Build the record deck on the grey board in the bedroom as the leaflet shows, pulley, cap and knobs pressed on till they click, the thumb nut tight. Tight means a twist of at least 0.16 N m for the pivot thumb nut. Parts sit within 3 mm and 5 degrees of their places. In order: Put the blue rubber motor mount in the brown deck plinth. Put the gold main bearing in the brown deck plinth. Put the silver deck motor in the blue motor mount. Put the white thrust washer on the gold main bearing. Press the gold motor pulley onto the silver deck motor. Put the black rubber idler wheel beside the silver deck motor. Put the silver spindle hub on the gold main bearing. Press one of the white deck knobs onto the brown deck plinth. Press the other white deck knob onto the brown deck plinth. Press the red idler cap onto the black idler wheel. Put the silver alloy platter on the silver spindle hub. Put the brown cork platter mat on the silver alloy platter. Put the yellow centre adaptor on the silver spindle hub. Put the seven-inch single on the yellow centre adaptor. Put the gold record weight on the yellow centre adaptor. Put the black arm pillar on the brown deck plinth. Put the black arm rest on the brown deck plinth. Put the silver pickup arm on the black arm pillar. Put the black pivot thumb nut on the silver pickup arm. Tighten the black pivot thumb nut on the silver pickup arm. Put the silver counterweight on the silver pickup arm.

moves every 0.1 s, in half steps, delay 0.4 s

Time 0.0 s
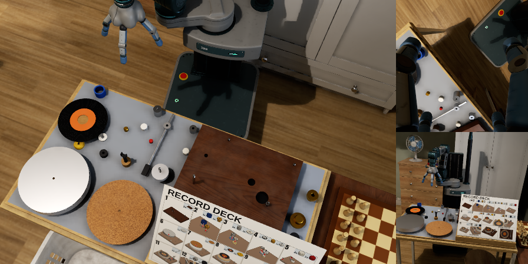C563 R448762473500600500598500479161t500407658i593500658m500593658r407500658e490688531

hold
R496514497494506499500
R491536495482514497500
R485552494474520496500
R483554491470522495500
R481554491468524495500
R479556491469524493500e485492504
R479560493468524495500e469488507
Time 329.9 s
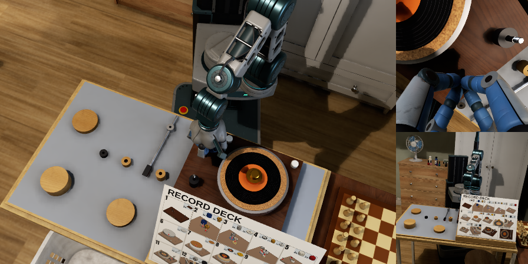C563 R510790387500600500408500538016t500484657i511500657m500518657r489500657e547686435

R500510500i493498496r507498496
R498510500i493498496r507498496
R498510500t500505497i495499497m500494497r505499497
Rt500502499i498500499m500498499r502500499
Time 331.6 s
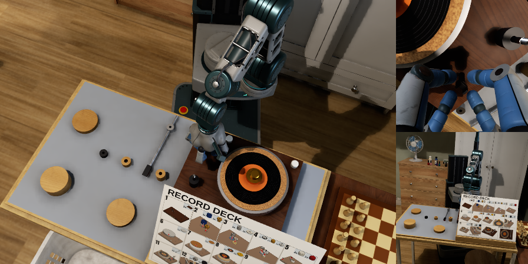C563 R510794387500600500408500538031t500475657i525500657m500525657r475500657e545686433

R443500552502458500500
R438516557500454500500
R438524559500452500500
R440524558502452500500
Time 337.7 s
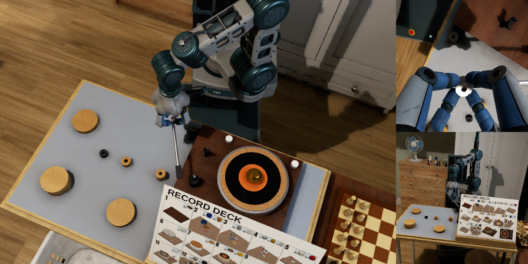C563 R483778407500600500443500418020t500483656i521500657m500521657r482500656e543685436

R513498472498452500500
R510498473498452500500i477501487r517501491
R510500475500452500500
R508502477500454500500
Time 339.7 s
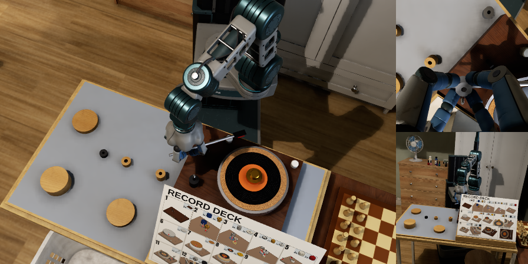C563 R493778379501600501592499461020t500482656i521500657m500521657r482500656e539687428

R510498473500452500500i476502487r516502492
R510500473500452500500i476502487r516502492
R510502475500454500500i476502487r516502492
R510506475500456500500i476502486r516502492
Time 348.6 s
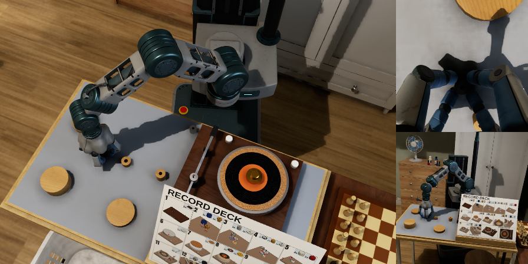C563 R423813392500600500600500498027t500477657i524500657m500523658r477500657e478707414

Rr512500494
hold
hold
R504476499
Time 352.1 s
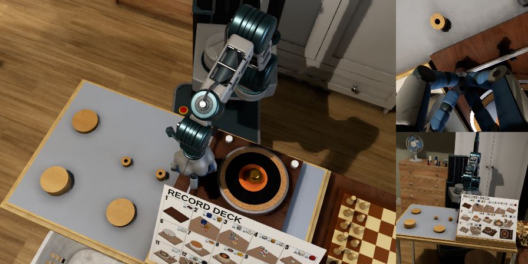C563 R500784363501600500600499498021t500480656i520500656m500520656r480500656e535689419

R500510498
R500500500
Rt500507498i487499494r512499494
hold
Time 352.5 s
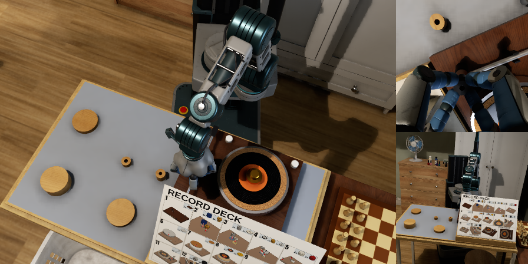C563 R500786363501600500600499498021t500480656i520500656m500520656r480500656e534690418

hold
hold
hold
Ri487499493r512499494
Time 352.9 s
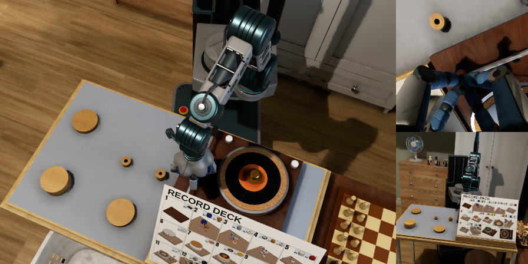C563 R500786363501600500600499498021t500480656i520500656m500520656r480500656e534690418

R500496500i487499493r512499494
Ri487499493r512499494
Ri487499494r513499494
R502504500i487499494r513499494
R500506500i487499494r513499494
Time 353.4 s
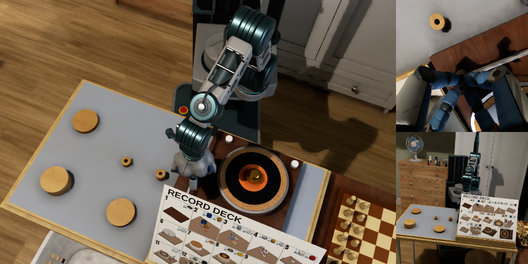C563 R500786363501600500600499498021t500480657i520500656m500520656r480500656e534690418

R500508500t500507496i487499494r513499494
R498508500i487499494r513499494
R500508502i487499494r513499494
Rt500507497i487499494r513499494
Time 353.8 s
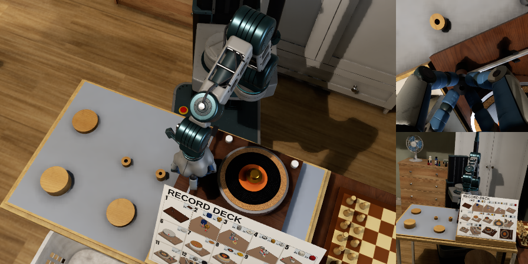C563 R500786363501600500600499498021t500480657i520500656m500520656r480500656e534690418

Ri487499494r513498494
Ri487498494r513498494
Ri487498494r513498494
R498500502500506500500i487498494r513498494
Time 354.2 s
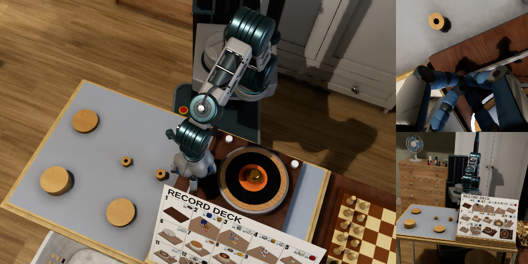C563 R500787363501600500600499499021t500480656i520500656m500520656r480500656e534690418

R498500500500546500500i487498494r513498494
R500500500500588500500i487498494r513498494
R500502500500608500500i487498494r513498494
R500502500500612500500i487498494r513498494
R500502500500614500500i487498494r513498494
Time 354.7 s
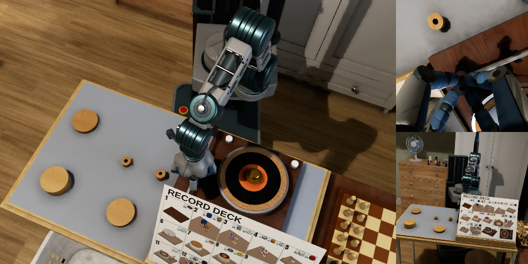C563 R500787363501600500600499497021t500480656i520500656m500520656r480500656e534690418

R500502500500614500500i487498494r513498494
R498502500500612498500i487498494r513498494
R498502500500612498500i487498494r513498494
R500500500500612500500i487498494r513498494
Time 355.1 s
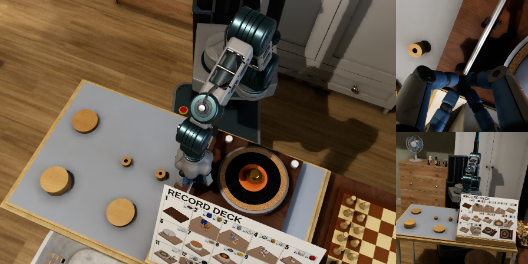C563 R500787363500600499566499425021t500480656i520500656m500520656r480500656e534690418

R500500500500614500500i487498494r513498494
R500500500500614500500i487498494r513498494
R500500500500612500500i487498494r513498494e506508499
R500500500500612500500i487498494r513498494
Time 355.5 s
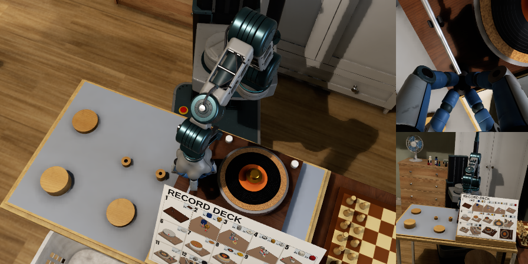C563 R500787363500600499489499401021t500480656i520500656m500520656r480500656e535690418

R500500500500612500500i487498494m500488495r513498494
R500500500500612500500i487498494r513498494
R500500500498612500500i487498494r513498494
R500500500498612500500i487498494m500488494r513498494
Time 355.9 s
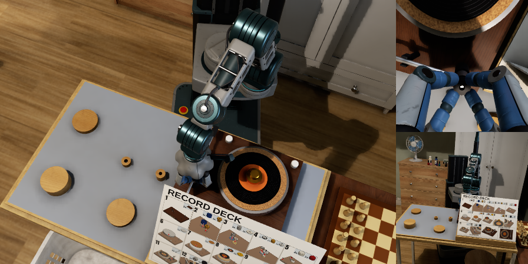C563 R500787363500600500426500433021t500480656i520500656m500520656r480500656e536691418

R500500500500612500500i487498494r513498494
R498500500500612500500i487498494r513498494
R498500500500612500500i487498494r513498494
R498500500498612500500i487498494r513498494
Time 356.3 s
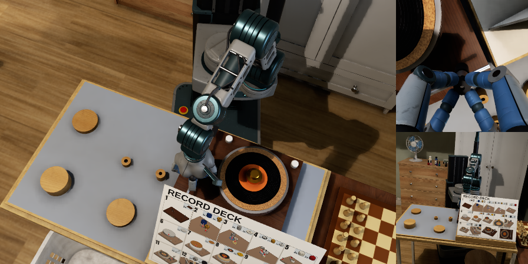C563 R500787363499600500402499519021t500480656i520500656m500520657r480500656e536692417

R500502500500614500500i487498494r513498494
R500500500500614500500i487498494r513498493
R500500500500606500500i487498494r513498493
R500500500500566500500i487498494r513498493
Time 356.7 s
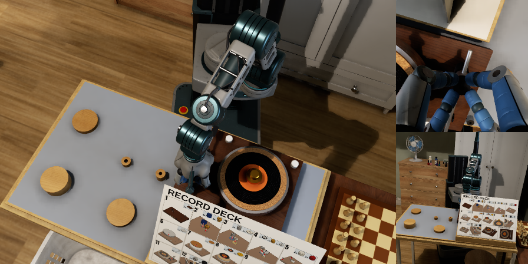C563 R500787363500600501447499585021t500480656i520500656m500520656r480500656e536692417

R500500500500524500500i487498494r513498494
Ri487498494r513498494
Ri487498494r513498494
R500500500500502500500t500505498i490498496m500491496r510498496
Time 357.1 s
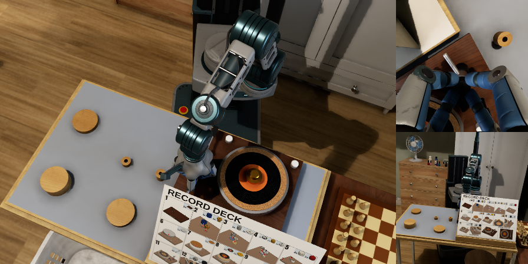C563 R500787363500600500522500598021t500480656i520500656m500520656r480500656e536692417

R500502500t500502500i497499499m500497499r503499499
Rt500499500i501500500m500501500r499500500
Rt500497500i503500500m500503500r497500500
Rt500497500i503500500m500503500r497500500
hold
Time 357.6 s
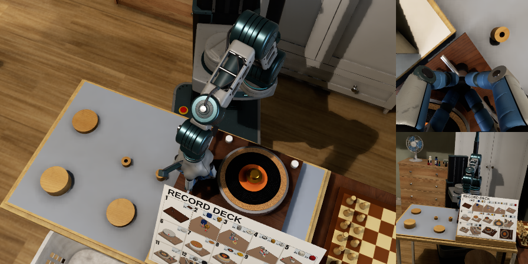C563 R500787363500600500526500596021t500480656i520500656m500520656r480500656e536692417

Rt500498500i502500500m500503500r498500500
Rt500498500i502500500m500503500r497500500
R500500500500492500500t500498500i503500500
R500500500500452500500t500498501i502500501m500502501e504504501
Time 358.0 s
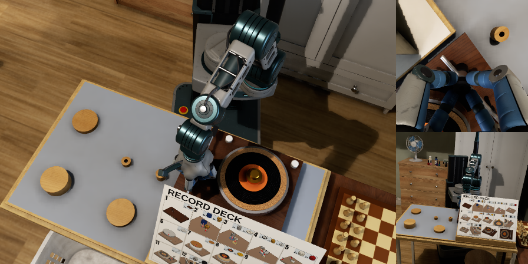C563 R500788363500600500527500596026t500477657i523500657m500522657r478500657e536693417

R498498500500412500500i502500501r498500501
R500498500500392500500
R498500500500388500500
R498500498500386500500
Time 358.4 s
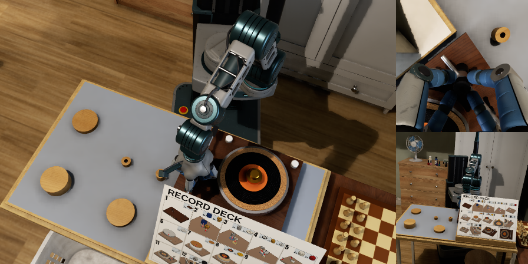C563 R500788363500600500521500598032t500475657i525500657m500526657r475500657e536693417

R500500498500386500500
R500500500500386500500
R502500500500386500500
R502500500500388500500e504502503
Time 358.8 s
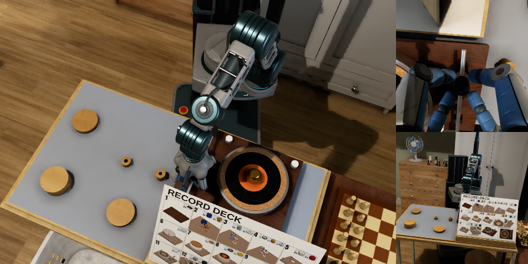C563 R500788363500600500455500589034t500473658i527500658m500527658r473500658e536693417

R500500500500388500500
R500500500500388500500
R498500500500386500500
R500500502500386500500
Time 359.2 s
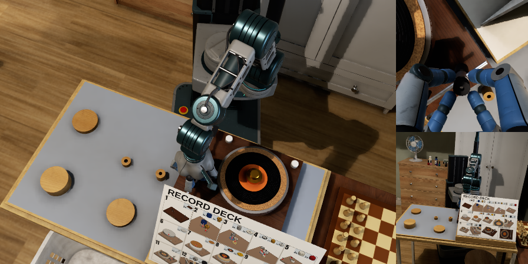C563 R500788363499600500401499516034t500473658i527500658m500527658r473500658e536692417

R502498502500386500500
R500498502500388500500
R498500498500388500500
R498502500502388500500
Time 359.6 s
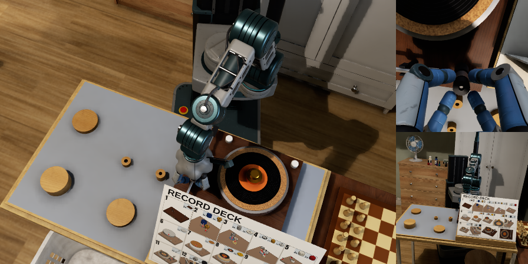C563 R500788363500600499422499438034t500473658i527500658m500527658r473500658e536692417

R500500500502386500500e501502496
R502500500500386500500
R502500500500388500500
R500500500500388500500
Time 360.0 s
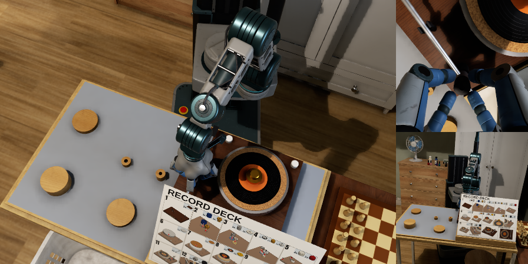C563 R500788363500600499483499401034t500473658i527500658m500527658r473500658e535691418

R498500500500388500500
R500500500500386500500
R498500500500386500500
R500500500500388500500
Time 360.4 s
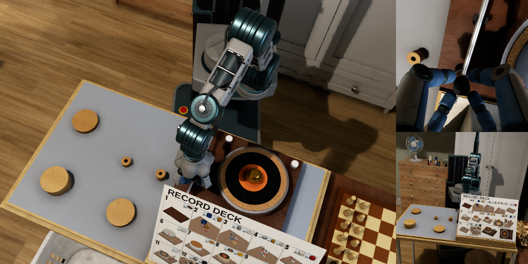C563 R500788363501600500569500428034t500473658i527500658m500527658r473500658e534690417

R500500500500396500500e502500500
R500500500500434500500
R500500500500474500500
hold
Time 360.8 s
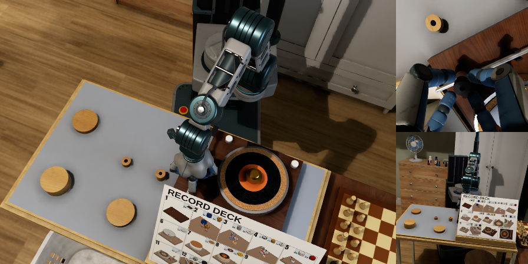C563 R500788363501600500600499503034t500473658i527500658m500527658r473500658e533690417

Rt500505500i495500500m500494500r506500500
hold
Rt500505500i495500500
Rt500505500i494500500m500494500r506500500
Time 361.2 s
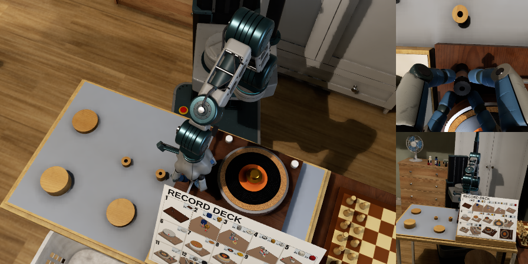C563 R500788363501600501591499542034t500473658i527500658m500527658r473500658e533690417

Rt500501499i498500499m500498499r502500499
Rt500504497i493500496m500492496r508500496
Rt500508495i487500493m500486492r514500493
Rt500511495i484500492m500483491r517500491
Rt500510496r516500492
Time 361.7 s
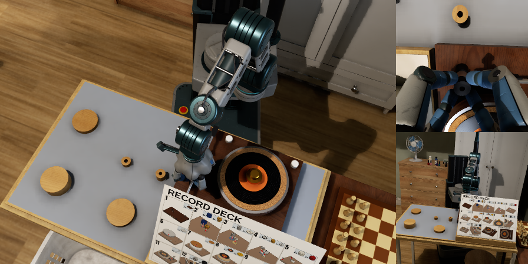C563 R500788363500600501591499542023t500479658i521500658m500521658r479500658e533690417

Rt500509496
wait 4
R500496500
hold
hold
R500496500500546500500
R500498500500592500500
R500498500500612500500
R500496500500614500500
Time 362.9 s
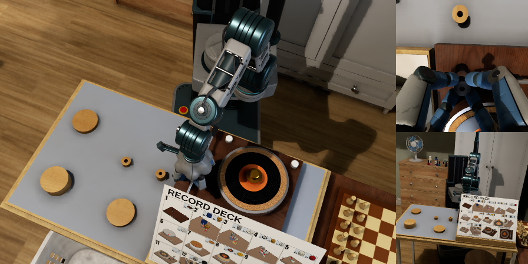C563 R500788363501600501591499542021t500480656i520500657m500520657r480500657e533690417

R500496500500614500500
R500496500500614500500
R500496500500612500500
R500496498500612500500
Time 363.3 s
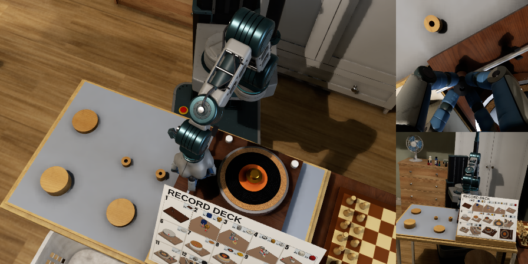C563 R500788363501600500598499480021t500480656i520500657m500520657r480500657e533690417

R500496498500614500500
R500496500500614500500
R500496500500614500500
R498494500500612500500e508508501
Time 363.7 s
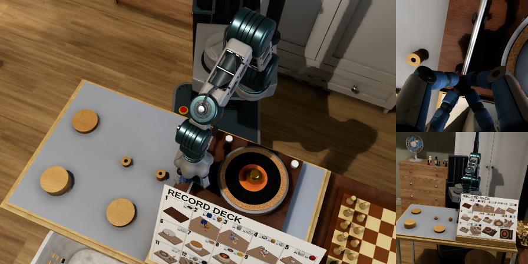C563 R500788363501600500559499420021t500480656i520500657m500520657r480500657e534690417

R500496500500612500500
R500496498500614500500
R500496498500614500500
R500496500500614500500
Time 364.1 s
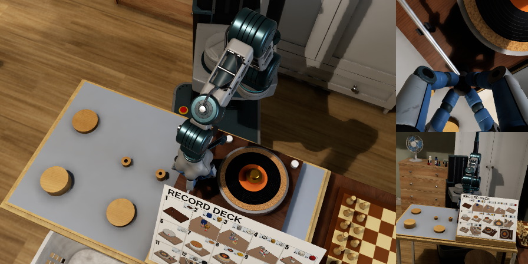C563 R500788363500600500470500405021t500480656i520500657m500520657r480500657e535691417

R500496500500612502500
R500496498500612500500
R498494500498614500500
R498494500498614500500
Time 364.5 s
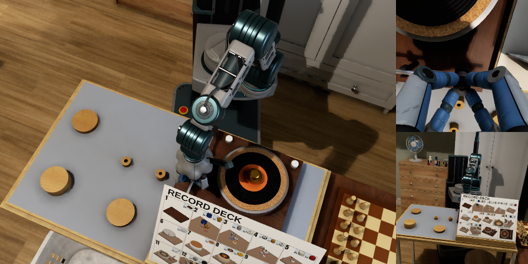C563 R500788363500600500414500448021t500480656i520500657m500520657r480500657e536692417

R498494500500614502500
R498496500500614500500
R498496500500612500500
R498494500500612500500
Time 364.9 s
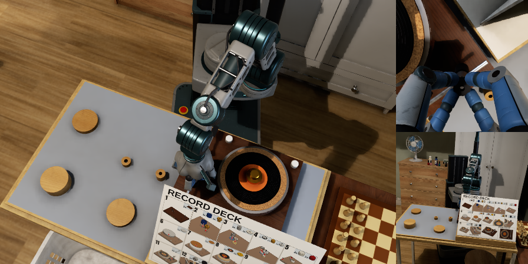C563 R500788363500600500408500538021t500480656i520500657m500520657r480500657e536692417

R500496500500614502500
R500496500500606502500
R500496500500568500500
hold
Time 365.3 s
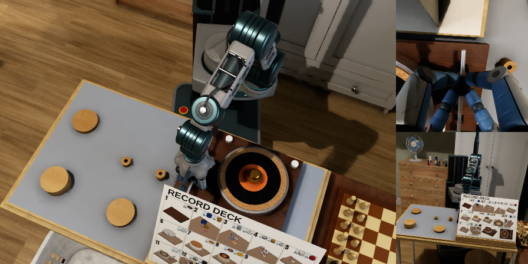C563 R500788363500600501466499594021t500480656i520500657m500520657r480500657e536693417

R500496500500504500500
hold
hold
Rt500506497i489500495m500488494r512500494
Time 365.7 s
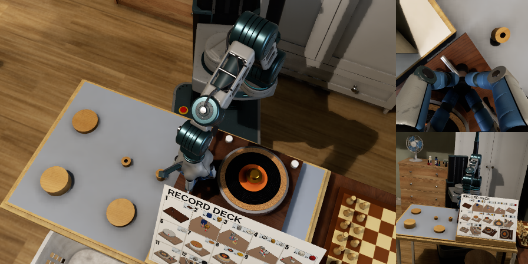C563 R500788363500600501525499597021t500480656i520500657m500520657r480500657e536693417

Rt500502499i496500498m500496498r504500498
Rt500499500i501500500m500501500r499500500
Rt500497500i503500500m500503500r497500500
R500496500t500496500i504500500m500504500r496500500
hold
Rm500503500r497500500
Rt500498500i502500500r497500500
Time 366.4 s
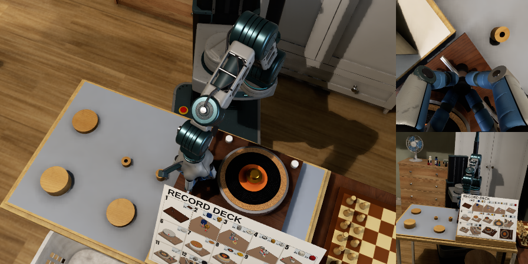C563 R500788363500600501526499596024t500479657i522500657m500522657r479500657e536693417

R500500502500492500500i502500500m500502500
R500500500500454500500t500498501e506508501
R502500500500414500500
R502500500500392500500
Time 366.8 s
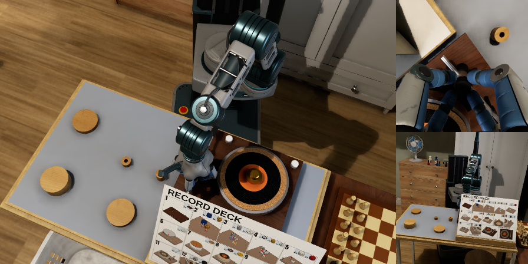C563 R500787363500600501526499596031t500475657i525500657m500525657r475500657e536693417

R498500498500388500500
R498500500500388500500
R500498500500388500500
R500498500500388500500
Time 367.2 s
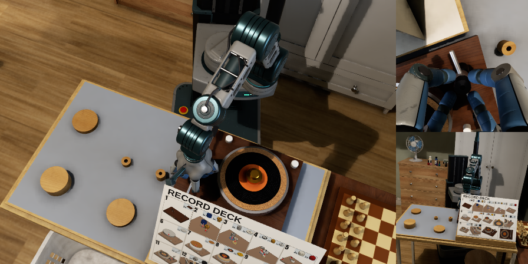C563 R500788363500600501495499600034t500473657i526500657m500527657r473500657e537694417

R500500500500388500500
R500500500500388500500
R500500500500388500500
R500500500500388500500
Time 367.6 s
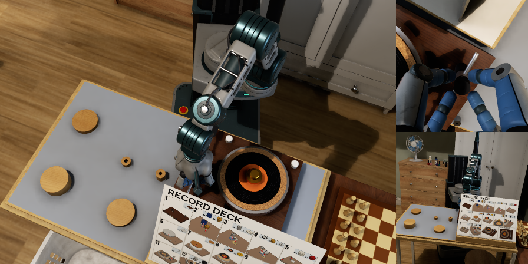C563 R500787363499600500417499556035t500473658i527500657m500527657r473500657e536693417

R500500502500388500500
R500500500500388500500
R498500500502388500500e500504498
R498500500502388500500
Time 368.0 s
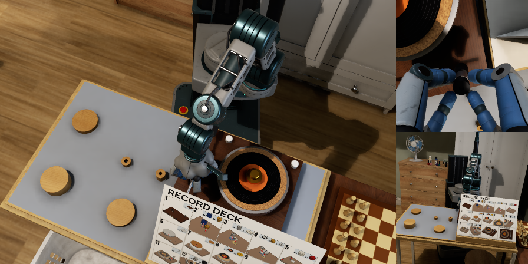C563 R500787363499600499403499477035t500473658i527500657m500527657r473500657e536692417

R500500500500388500500
R500500500500388500500
R500498502500388500500
R502498500500388500500
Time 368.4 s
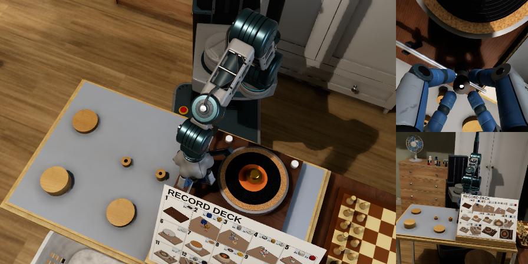C563 R499788363500600499442499418035t500473658i527500657m500527657r473500657e535691418

R500500500500388500500
R500500500500388500500
R500500500500388500500
R500500500500390500500
